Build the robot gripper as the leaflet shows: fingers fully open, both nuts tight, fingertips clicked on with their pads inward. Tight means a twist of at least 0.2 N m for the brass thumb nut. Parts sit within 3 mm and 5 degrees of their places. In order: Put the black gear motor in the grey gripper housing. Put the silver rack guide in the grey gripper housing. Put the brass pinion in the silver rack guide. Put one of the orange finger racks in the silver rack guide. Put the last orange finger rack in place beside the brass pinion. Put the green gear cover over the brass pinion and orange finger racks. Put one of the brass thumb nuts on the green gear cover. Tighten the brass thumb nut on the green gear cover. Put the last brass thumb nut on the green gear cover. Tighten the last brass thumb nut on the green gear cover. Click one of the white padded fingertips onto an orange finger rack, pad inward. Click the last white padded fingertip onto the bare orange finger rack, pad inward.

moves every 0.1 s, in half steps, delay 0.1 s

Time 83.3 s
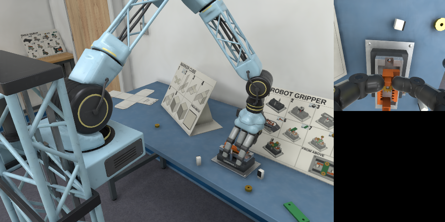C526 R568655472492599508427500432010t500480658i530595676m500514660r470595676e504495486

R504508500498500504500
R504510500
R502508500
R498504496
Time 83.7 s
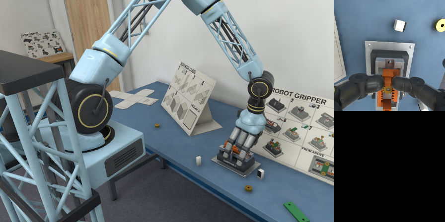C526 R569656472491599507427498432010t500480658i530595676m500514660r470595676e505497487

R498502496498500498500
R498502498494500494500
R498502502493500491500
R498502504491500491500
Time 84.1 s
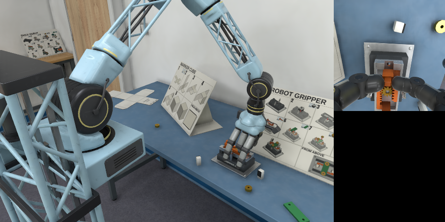C526 R568657472492600505427498432010t500480658i530595676m500514660r470595676e505497488

R498502504491500491500
R498504504
R498504502496500498500
hold
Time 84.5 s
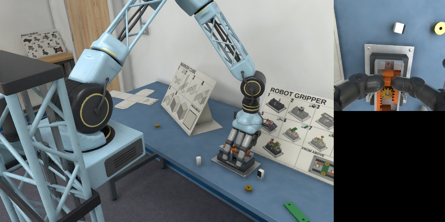C526 R568657472498600500427498432010t500480659i530595676m500513660r470595676e501497492

R500500500
hold
hold
hold
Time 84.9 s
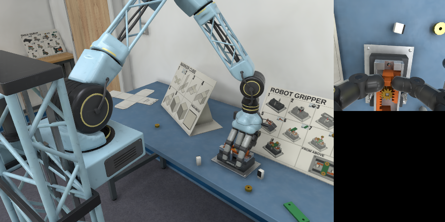C526 R568658472498600499427498432010t500480659i530595676m500513660r470595676e500498493

R500500500
hold
R500504500500502494500
R498504500499502490500
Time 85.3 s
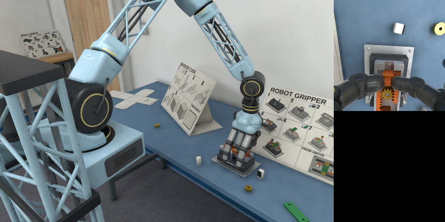C526 R568658472498600499427498432010t500480659i530595676m500513660r470595676e501498493

R498504500499502492500
R500506502
R500506500
hold
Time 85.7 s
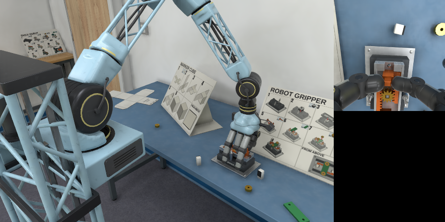C526 R568658472503600498426501433010t500480658i530595676m500514660r470595676e500497493

hold
R500502500t500506497m500490496r500499500
R500500500t500502499m500497499r500499500
Rt500499500m500501500r500501500
R498500500r500501500
R500496498t500498500
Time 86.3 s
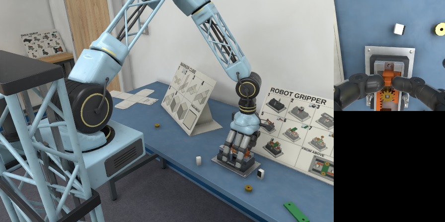C526 R568658472503600498426501433011t500480658i530595676m500514660r470595676e499497493

R500492498i500502499m500502500r500501499
R502486500t500496500i500512494m500506500r500512494
R500482500t500494500i500517491m500509500r500519489
R498476500t500491500i500517490m500511500r500520488
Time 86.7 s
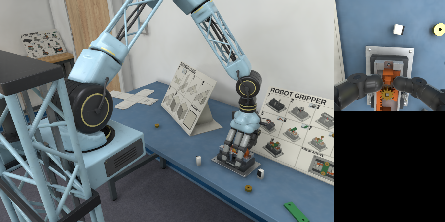C526 R568656472503600498426501433016t500478658i530601674m500517660r470601673e499496492

R498474496t500489501i500514490m500512500r500516489
R505478486500502500500t500492501i500510492r500512491
R512486473500506500500t500496500i500511491m500505500r500508494
R522498452500512500500t500499499r500505496
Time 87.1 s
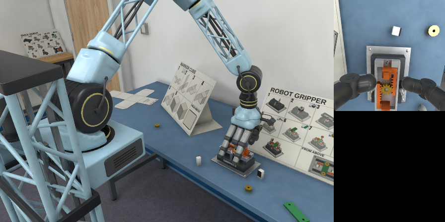C526 R568652470503600498425501434039t500468659i530618663m500530660r470621660e496493491

R529510432500518502500
R539522413502522502500
R544528403502522500500i500501499
R544528399502524500500
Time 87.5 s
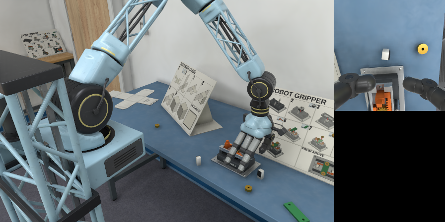C526 R575654455502600499417501444040t500467658i530624658m500530660r470624657e504495487

R544524399500524500500
R544524403500524500500
R544524405500522500500
R537522415500520500500
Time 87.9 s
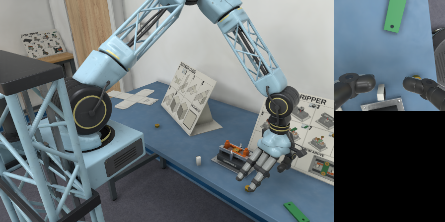C526 R584660435501600499409500459040t500467658i530625657m500530660r470624657e518502478

R530522426500518500500
R521520439502516500500
R518518453502512500500
R513518467500508500500
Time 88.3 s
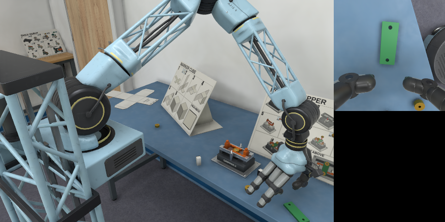C526 R590664420500600500404500471040t500467658i530625657m500530660r470624657e528509470

R508516481500504500500
R503510490
hold
hold
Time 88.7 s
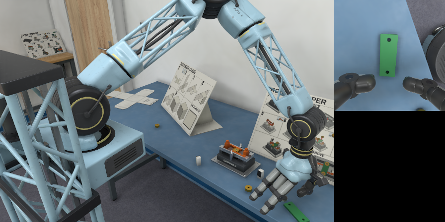C526 R591667416500600500404500473040t500467658i530625657m500530660r470624657e532512466

hold
R502516498
R502534498e516526501
R502544498
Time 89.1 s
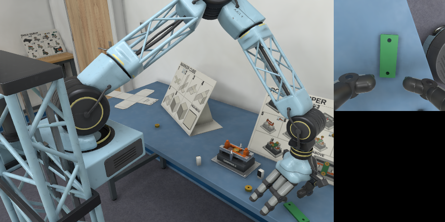C526 R591669416500600500404500473040t500467658i530625657m500530660r470624657e533512466

R502538500
R502528498
R500520500500500498500
R502512502
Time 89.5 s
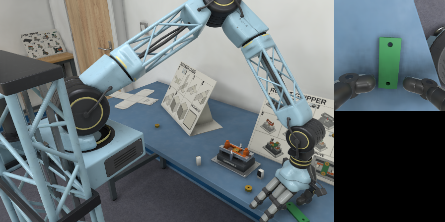C526 R592676416500600500404500473040t500467658i530625657m500530660r470624657e536518466

hold
hold
hold
Rt500504500m500496500
Rt500505500m500495500
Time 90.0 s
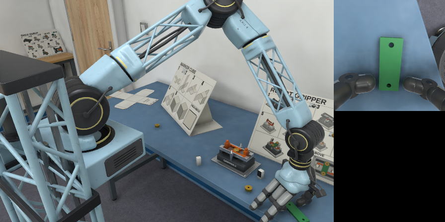C526 R592678416500600500404500473040t500467658i530625657m500530660r470624657e537519466

Rt500505500m500495500
Rt500504500m500495500
Rm500495500
Rt500503500m500495500
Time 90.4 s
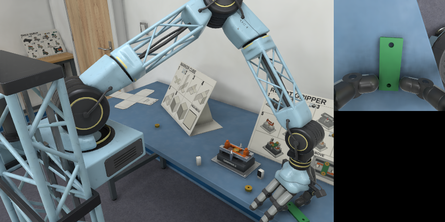C526 R592678416500600500404500473029t500472658i530625657m500525660r470624657e537519465

Rt500503500m500495500
Rt500499500m500499500
Rt500501499i500497502m500496498r500499501
Rt500501498i500494505m500495497r500496503
Rt500503498i500493506m500494497r500495505
R500500500i500494505m500495499r500495504
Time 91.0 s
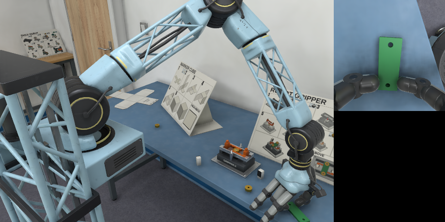C526 R592677416500600500404500473024t500473658i530622659m500521660r470623658e537519465

R500496498t500504499i500493506m500495499r500493506
R498492498i500492506r500492506
R498486498t500505498i500493505m500493497r500493505
R498480498
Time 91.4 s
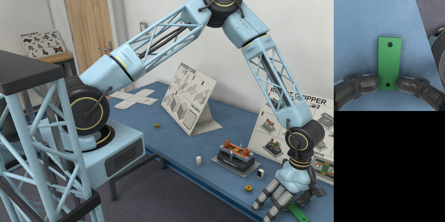C526 R592677416500600500404500473024t500473658i530614666m500521660r470616665e537518465

R500472500t500506498i500495503m500491496r500495503
R500468502t500507497i500494504m500490495r500493505
R500474502i500493504r500492505
R500486500i500493504m500489495r500493504
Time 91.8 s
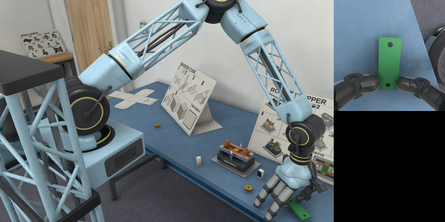C526 R592672416500600500404500473024t500474658i530608670m500521660r470609669e534515466

hold
Ri500495502r500496502
Ri500496502r500496502
R498492504500498500500
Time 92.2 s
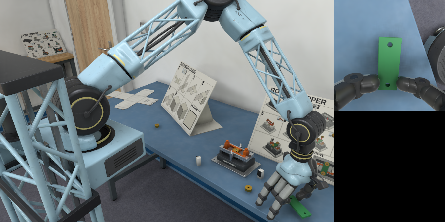C526 R592670416500600500404500473024t500474658i530599674m500521660r470601674e534514466

R495480508500494500500i500496502r500496502
R488470519500482500500
R479466538498464500500
R469464560498444500500
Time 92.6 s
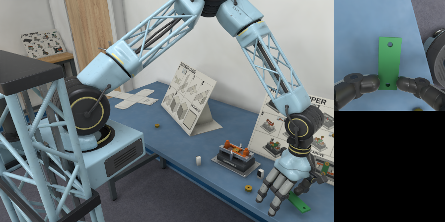C526 R590666419500600500406500465024t500474658i530596676m500521660r470597676e531511467

R460462577500428502500
R451464584500420502500
R447466588500416500500
R447468590500414500500
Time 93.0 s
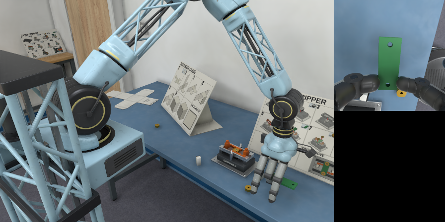C526 R582658434500600500437500423024t500474658i530595676m500521660r470597676e521499469

R447468586500414502500
R447470588498414502500
R443470590500414500500
R445474588500416500500
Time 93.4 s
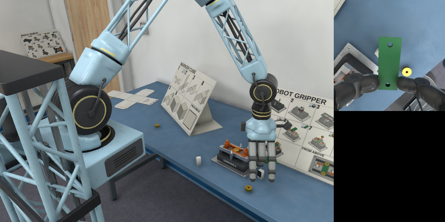C526 R571652453501600499495499400024t500474658i530595676m500521660r470597676e509488470

R448480580500422502500
R456492573500430502500
R463504563502438500500
R472516548502452500500
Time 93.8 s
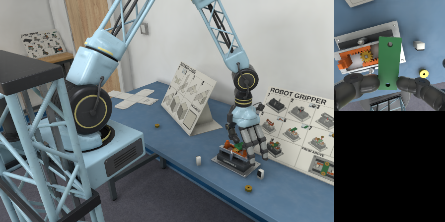C526 R560649469501600499548499412024t500474658i530595676m500521660r470597676e500481471

R481528533500466500500
R488530523500480500500
R493526513500490500500
R498514504502496500500
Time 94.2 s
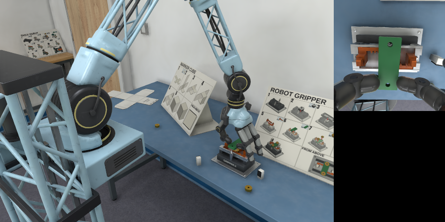C526 R557654476502600500566499425024t500474658i530595676m500521660r470597676e501482472

R500506500
R500502500
R500500500500500500500
R500500500
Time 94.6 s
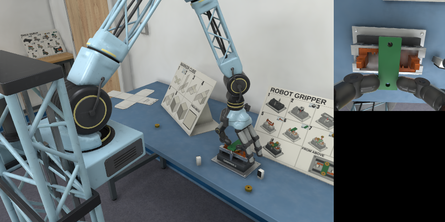C526 R557655476502600500567499426024t500474658i530595676m500521660r470597676e503483472

R500502500
R498506500
R498506500
R498506498
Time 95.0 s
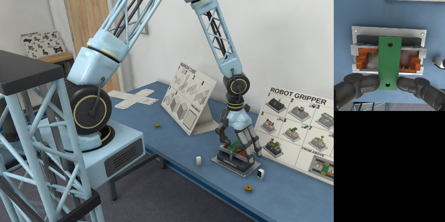C526 R557656476502600500567499426024t500474658i530595676m500521660r470597676e503484472

R500504498
R500504500
hold
R498500500
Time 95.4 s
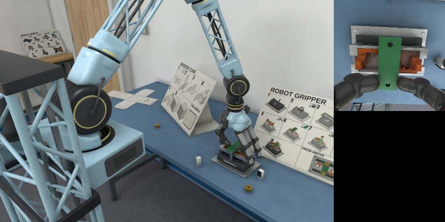C526 R556657476502600500567499426024t500474658i530595676m500521660r470597676e504484472

R500500498
hold
R502502500
R502502502
R500502502
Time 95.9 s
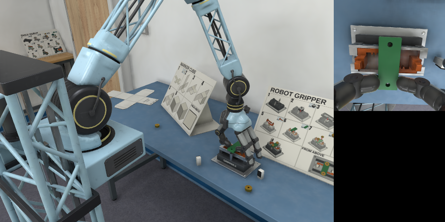C526 R557657476502600500567499426024t500474658i530595676m500521660r470597676e504484472

R500502502
hold
hold
hold
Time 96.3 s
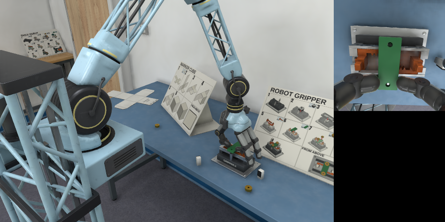C526 R556658476502600500567499426024t500474658i530595676m500521660r470597676e504485472

R502504500
R502508500498498500500
R502510500
R500510500500500500500
R500508500
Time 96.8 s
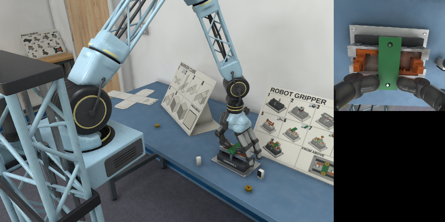C526 R557659476502600499568498427024t500474658i530595676m500521660r470597676e505486473

R502506498
hold
hold
R500500500
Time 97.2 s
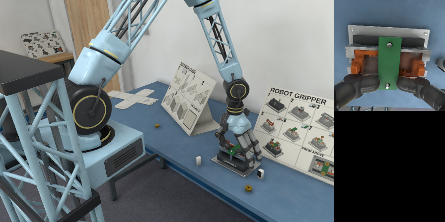C526 R557660476502600500568499426024t500474658i530595676m500521660r470597676e506486473

hold
Rt500506498m500492497r500499500
Rt500502499m500497499
R498498502t500499500m500501500r500501500
Rr500501500
Rt500498500
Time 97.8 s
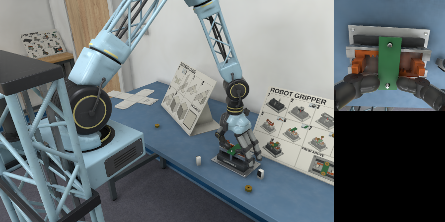C526 R557660476502600500568499426024t500473658i530595676m500521660r470597676e506486473

R500498498t500497500i500505497m500503500r500505497
R500494498t500497500i500517491m500505500r500515491
R502488498t500499500i500523486r500517490
R502482498r500516489
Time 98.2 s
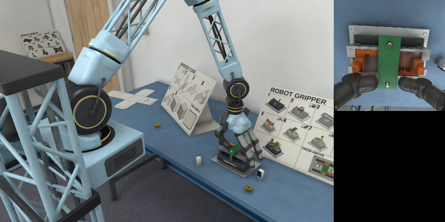C526 R557659476502600500568499426030t500471658i530605672m500524660r470605671e505486473

R500476500i500512491r500514489
R500472498i500509493r500511491
R501478486500494500500
R504490468500486502500i500504497
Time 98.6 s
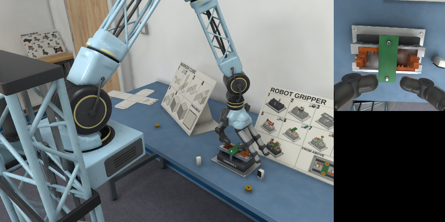C526 R557654476502600500568499427032t500471658i530622659m500526660r470622659e502483472

R512504445500476502500
R518512427500468500500r500501499
R521518413500464500500
R521522407500462502500
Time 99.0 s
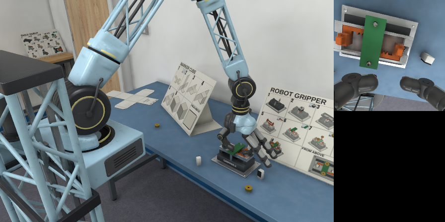C526 R559655464501600500581499441032t500471658i530624658m500526660r470624657e506482463

R517526411500462502500
R514528419500466500500
R511526433500472500500
R510522445500478500500
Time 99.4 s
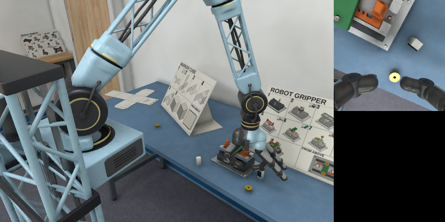C526 R563661446501600500593499464032t500471658i530624657m500526660r470625657e517484448

R509518463500486500500
R504516474500490500500
R501510490
R500504496
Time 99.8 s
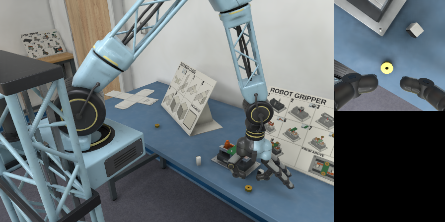C526 R564665439500600500597500474032t500471658i530624657m500526660r470625657e522487440

hold
hold
R498518502500498502500
R498536504500496502500
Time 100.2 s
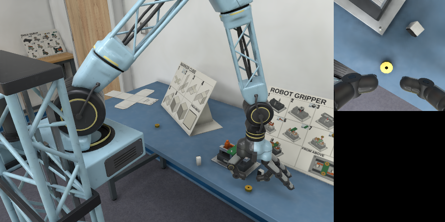C526 R564665438500600500597500474032t500471658i530624657m500526660r470625657e522487439

R498544504500496500500
R498536502
R494526500
R498520500500500500500
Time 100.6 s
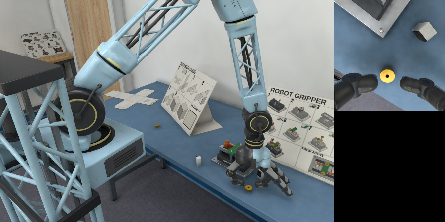C526 R563673439500600500597500476032t500471658i530624657m500526660r470625657e528493440

R500512500
R500506500
hold
hold
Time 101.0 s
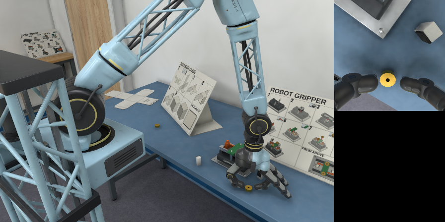C526 R563675439500600500597500476032t500471658i530624657m500526660r470625657e530495440

hold
Rt500504500m500496500
Rt500505500m500495500
R500502500t500505500m500495500
Rt500504500m500495500
R500500500t500503500m500495500
